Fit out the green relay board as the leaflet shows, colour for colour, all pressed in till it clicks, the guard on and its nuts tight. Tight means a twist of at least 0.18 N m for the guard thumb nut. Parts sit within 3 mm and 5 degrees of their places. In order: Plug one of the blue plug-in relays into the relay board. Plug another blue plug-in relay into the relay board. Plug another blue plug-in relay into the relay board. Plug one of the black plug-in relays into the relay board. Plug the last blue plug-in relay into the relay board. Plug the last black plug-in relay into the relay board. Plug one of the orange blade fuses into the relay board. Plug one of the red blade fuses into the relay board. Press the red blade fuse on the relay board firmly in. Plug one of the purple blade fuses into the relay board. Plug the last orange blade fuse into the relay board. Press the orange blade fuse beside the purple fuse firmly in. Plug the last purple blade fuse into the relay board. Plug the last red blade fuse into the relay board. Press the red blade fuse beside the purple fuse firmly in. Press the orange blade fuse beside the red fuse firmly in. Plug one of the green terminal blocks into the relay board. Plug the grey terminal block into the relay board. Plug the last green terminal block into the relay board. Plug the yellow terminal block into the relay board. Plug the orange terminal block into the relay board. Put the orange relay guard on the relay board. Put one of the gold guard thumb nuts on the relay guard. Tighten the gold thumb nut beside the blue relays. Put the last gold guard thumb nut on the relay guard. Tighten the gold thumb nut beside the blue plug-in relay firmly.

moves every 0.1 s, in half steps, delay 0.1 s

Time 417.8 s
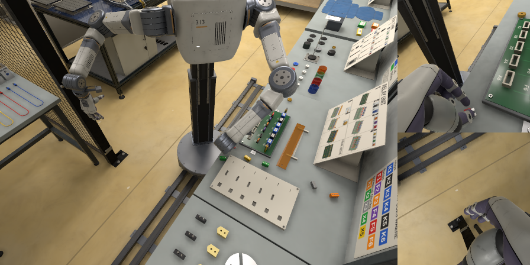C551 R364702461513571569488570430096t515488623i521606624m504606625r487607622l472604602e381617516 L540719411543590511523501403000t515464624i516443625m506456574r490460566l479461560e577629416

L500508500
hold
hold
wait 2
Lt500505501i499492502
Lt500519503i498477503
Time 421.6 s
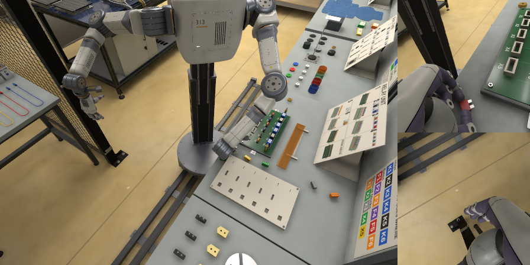C551 R364702462513571569488570430096t515488623i521606624m504606625r487607622l472604602e381617516 L540728411545589510522500403007t518470606i518439607m506456566r490459559l479459553e571638419

L500496500
L500494500
L500492500
L500490500
L500488500t499499500i500503499r500500501l500500501
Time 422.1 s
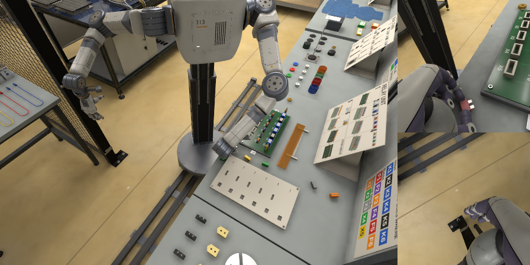C551 R364702462513571569488570430096t515488623i521606624m504606625r487607622l472604602e381617516 L540727411545589510522500402007t518470606i518439607m506456567r490458559l478460554e572638419

L502484499
L502482499
L502482499
L500486500
L498490501
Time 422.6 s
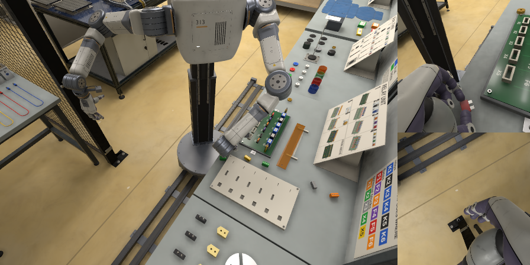C551 R364702462513571569488570430096t515488623i521606624m504606625r487607622l472604602e381617516 L541723411545589510522500402007t517470607i518440607m506456567r490458560l478460555e574635418

L498494501
hold
hold
hold
L502490499500494500500t500497498i501504498
L504480500498488501500m500500499r500500499l501500499
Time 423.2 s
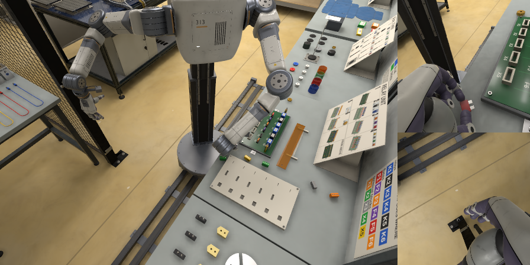C551 R364702462513571569488570430096t515488623i521606624m504606625r487607622l472604602e381617516 L540722411545589510522500403007t517470607i518440607m506456567r490458560l478460555e575635418

L512472500499470503500i501505498m500500498r500500498l501499498e546478500
L518470504498450505500t500497498e573478507
L525478504497432506500i501506498m500499498r500499498e598484523
L531490506494420510500l500500499e616492540
L536498507490416510500t500496498i501506497e625494556
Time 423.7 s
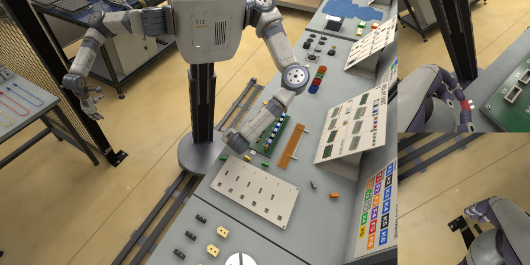C551 R364702461513571569488570430096t515488623i521606624m504606625r487607622l472604602e381617516 L544716412535591524557499418006t517469607i518439608m506456565r490458558l479459553e588631419

L537500509488414511500t500497498m500500499r500500499e629494570
L535498510485418511500t500496497i501507496l500500499e623490580
L535500513483420510500t500495497m500500499r500499499e616484589
L535500513479424507500t500494497i501508496r500499499
L535500513475428505500t500493496i501509495m500500499
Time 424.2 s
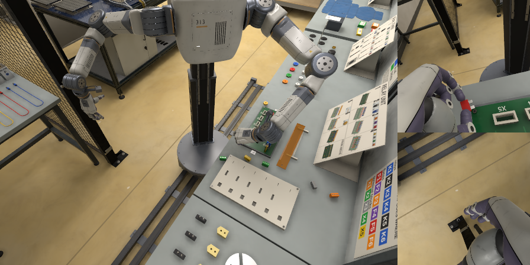C551 R364702462513571569488570430096t515488623i521606624m504606625r487607622l472604602e381617516 L551716415508596528596499474007t518469607i518439608m506455564r490457557l478459551e618628436

L533500514471432502500t500492496i502510495
L531502515471438498500t500492495l500499500
L526500513475450496500e544466554
L519500510476460495500r500500499e527468533
L515500510479466496500t500493496i501509496e522484536
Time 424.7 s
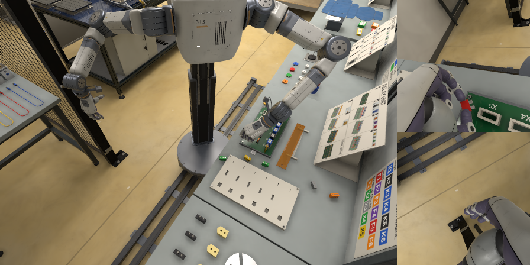C551 R364702462513571569488570430096t515488623i521606624m504606625r487607622l472604602e381617516 L559716417500600507597498525006t518469607i518440608m506455563r490457556l478458551e635622456

L511500512481468495500t500492495i501510495e521518562
L514500513480468493500t500495496i502507496e519546588
L519500510478468489500t500497497i501505497
L523502508475466484500t500496497i502507496
L523502508472464479500t500495497
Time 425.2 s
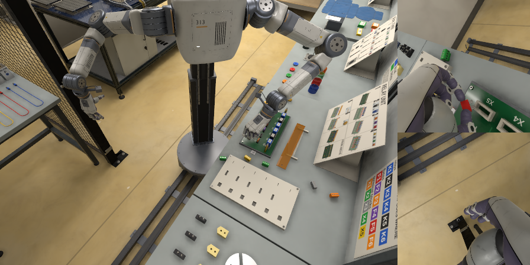C551 R364702462513571569488570430096t515488623i521606624m504606625r487607622l472604602e381617516 L562716419507599491586499551006t518469607i518439608m506455563r490457556l478458551e640626471

L522502511468462475500t499493496i501509495
L522502511466462471500t500493496
L522502511464464468500t500492496i501510495
L524502510465468462500
L522504511466472459500
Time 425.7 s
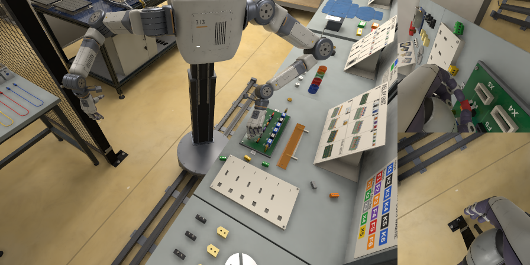C551 R364702462513571569488570430096t515488623i521606624m504606625r487607622l472604602e381617516 L569716421534589471566499575006t517469607i518440608m506455563r490457556l478458551e638638487

L522504511467474457500
L520506512467478454500
L520508512469482453500
L517508509477486458500
L511506508483492470500e470530496
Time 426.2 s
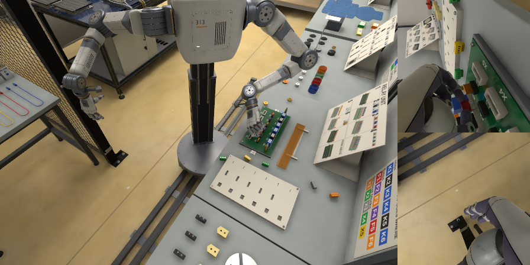C551 R364702462513571569488570430096t515488623i521606624m504606625r487607622l472604602e381617516 L576716424568561460550500586006t517469607i518440608m506455563r490457556l478458551e628653493

L506504503489496481500t500493496i502509496
L504506500t499496497i501506497
L500508500t499497497i501505497
Lm500500501r500500501
L500502500l501501501
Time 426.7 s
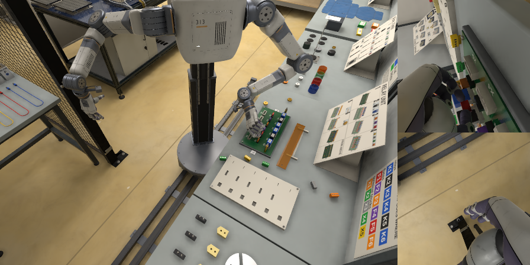C551 R364702462513571569488570430096t515488623i521606624m504606625r487607622l472604602e381617516 L577717424576551459548500588006t517469607i518439608m506455563r490457556l478458551e624657492

Lt500497498
hold
hold
L499500503
hold
hold
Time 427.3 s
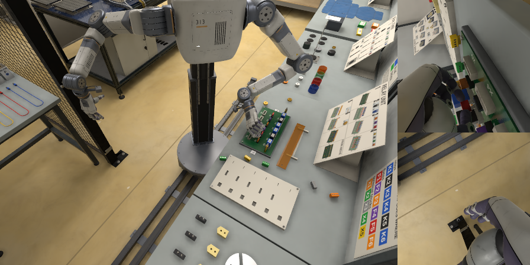C551 R364702461513571569488570430096t515488623i521606624m504606625r487607622l472604602e381617516 L577717425576551459548500588007t517469607i518439608m506455564r490457557l478459552e624657492

hold
L499500503
L499502503
L499504503
L499506503
L498506501
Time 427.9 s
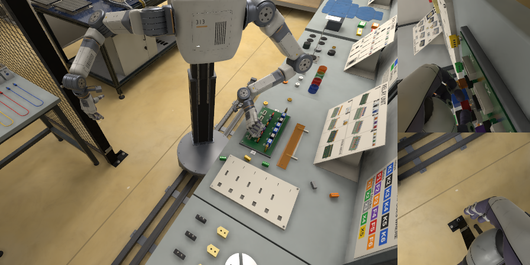C551 R364702462513571569488570430096t515488623i521606624m504606625r487607622l472604602e381617516 L577718425576551459548500588007t517469607i518439608m506455564r490457557l478459552e623658493

L500506500
hold
hold
Lt500496497i501506497
Lt500495497i501507497l500500499
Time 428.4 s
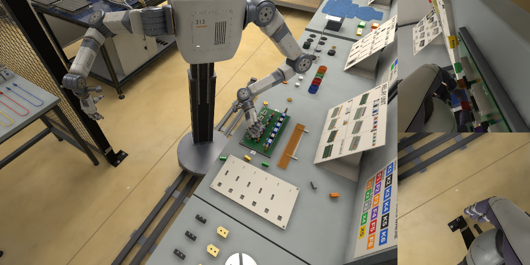C551 R364702462513571569488570430096t515488623i521606624m504606625r487607622l472604602e381617516 L577718425576551459548500588006t517469607i518439608m506455564r490457557l478459552e623658493

Lt501494496i502508496m500500499r499500499
L500504500t501489494i502512494m501500500
L500506500t502483490i503517489
L500510500502498503500t503481489i504519488
L503514501503496505500i504520488
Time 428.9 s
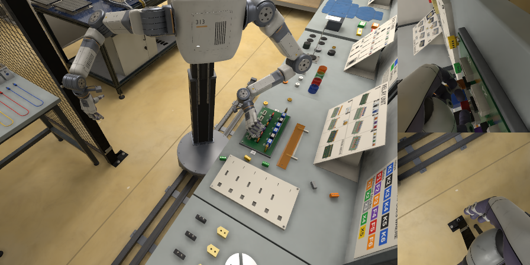C551 R364702462513571569488570430096t515488623i521606624m504606625r487607622l472604602e381617516 L577719425576551459548500588006t516469607i519439608m507455564r489457556l478459551e623658493

L503516501503496505500m499500499l500499500
L504516500502498503500
L504512500502500503500
hold
hold
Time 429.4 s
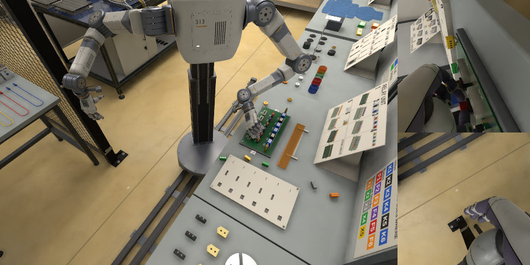C551 R364702462513571569488570430096t515488623i521606624m504606625r487607622l472604602e381617516 L577721425574554460547501588006t515469607i518440608m506455563r489457556l478458551e623658493

L503502501
L503498501
hold
Lt504480487
hold
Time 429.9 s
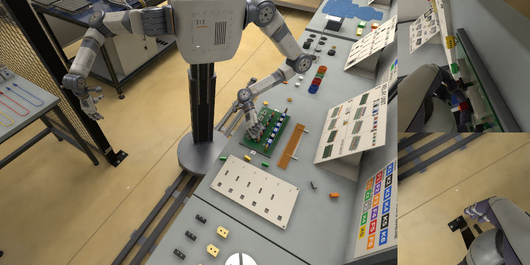C551 R364702461513571569488570430096t515488623i521606624m504606625r487607622l472604602e381617516 L577720425574554461547500588006t517469608i518441608m506455563r489457556l478458551e623658493

hold
Lt502485492i503514492
Lt500495498i501505498
Lt499502500i500499500
Lt499504500i499496500
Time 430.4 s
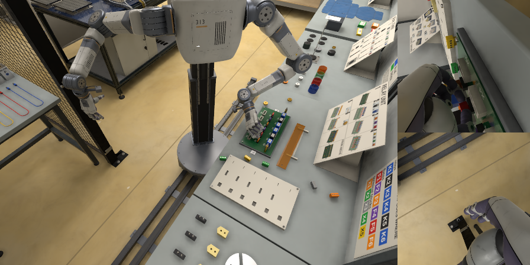C551 R364702462513571569488570430096t515488623i521606624m504606625r487607622l472604602e381617516 L577720425574554461547500588005t518469608i518441608m506455563r489457556l478458551e623658493

Lt499506500i499494500
Lt500503499i499492500m500501505r500502503l501502502
Li499493500m500502507r501503504l500501503
Li499494500m500501508r501502506l500501504
Lm500500506
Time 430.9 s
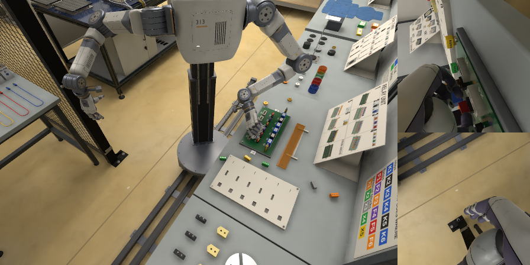C551 R364702462513571569488570430096t515488623i521606624m504606625r487607622l472604602e381617516 L577720425574554461547500588013t517473607i517433607m506457568r490460560l478459553e623658493

L503492498i500498501m500499504l502502504
L507482496i500500501r500500502l501502503
L509476495i500501501m500500501r500500502l501501503
L508478493m500500501r500500502
L504486495i500502500r500500502
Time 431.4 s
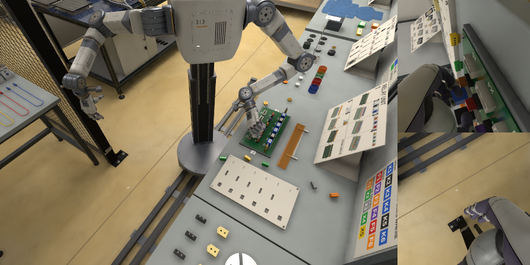C551 R364702462513571569488570430096t515488623i521606624m504606625r487607622l472604602e381617516 L578717425574554461547500588014t517473606i517431608m506456574r490460564l479461559e624656493

Ll500500501
hold
Li500501500
hold
L501500502t500496500i501505500
Li501505500
L501500502t500496500i501506500
